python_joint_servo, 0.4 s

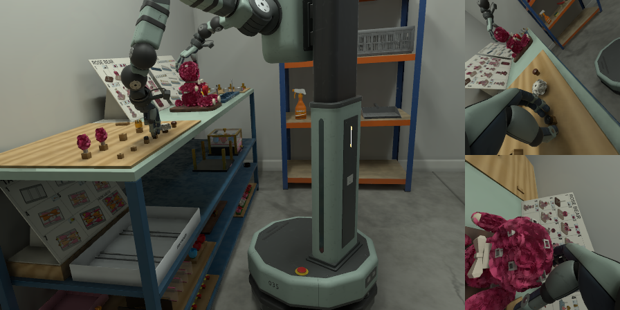R joints 111 -2 32 47 2 -38 -69, 680 3 968, 19 -7 -98, 36 93 0, 81, tips 13 -11 103, 17 87 105, 3 90 105, -11 90 102. L joints 149 61 -66 95 -49 -34 -103, 237 524 808, 0 0 -100, -70 71 0, 25, tips 13 -21 104, 20 -58 106, 5 -58 105, -8 -34 55. Torso joints 708. Base. Camera -676 1108 1026, 67 -68 -28, -72 -69 -7
right.servo_j([1.931, -0.028, 0.561, 0.812, 0.037, -0.671, -1.199])
right.gripper.move(0.081)
right.move_thumb(0.013, -0.011, 0.103)
right.move_index(0.017, 0.087, 0.105)
right.move_middle(0.003, 0.090, 0.105)
right.move_ring(-0.011, 0.090, 0.102)
left.servo_j([2.598, 1.073, -1.160, 1.650, -0.860, -0.589, -1.791])
left.gripper.move(0.025)
left.move_thumb(0.013, -0.021, 0.104)
left.move_index(0.020, -0.058, 0.106)
left.move_middle(0.005, -0.058, 0.105)
left.move_ring(-0.008, -0.034, 0.055)
torso.move(0.708)
base.move(0.000, 0.000, 0.000)

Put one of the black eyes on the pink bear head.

right.servo_j([1.934, -0.026, 0.559, 0.820, 0.035, -0.672, -1.204])
right.move_thumb(0.013, -0.010, 0.103)
right.move_index(0.019, 0.079, 0.106)
left.servo_j([2.600, 1.071, -1.163, 1.650, -0.862, -0.590, -1.789])
left.gripper.move(0.015)
left.move_thumb(0.013, -0.025, 0.105)
left.move_index(0.020, -0.051, 0.106)
left.move_middle(0.005, -0.052, 0.105)
